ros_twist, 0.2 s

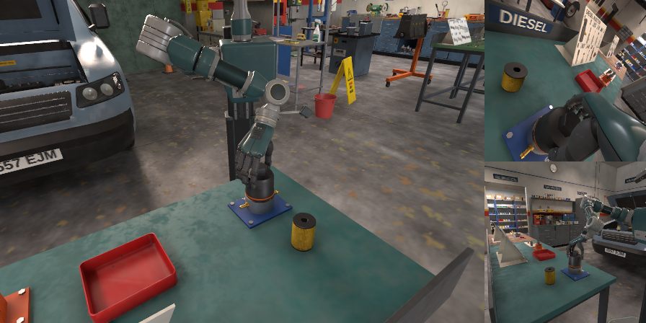R 517 -12 112, 0 0 -100, 78 -62 0, 73, tips 16 4 125, 22 92 125, 4 91 125, -12 86 121, -27 87 109. Base. Camera 1160 -119 531, -86 8 -50, 11 99 -3

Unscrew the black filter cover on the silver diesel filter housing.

twist: {linear: {x: 0.001, y: 0.003, z: 0.006}, angular: {x: 0.00, y: 0.00, z: 2.11}}
gripper: {position: 0.059}
thumb: {thumb_x: 0.000, thumb_y: 0.000, thumb_z: 0.000}
index: {index_x: 0.000, index_y: 0.000, index_z: 0.000}
middle: {middle_x: 0.000, middle_y: 0.000, middle_z: 0.000}
ring: {ring_x: 0.000, ring_y: 0.000, ring_z: 0.000}
little: {little_x: 0.000, little_y: 0.000, little_z: 0.000}
cmd_vel: {linear: {x: 0.000, y: 0.000}, angular: {z: 0.00}}
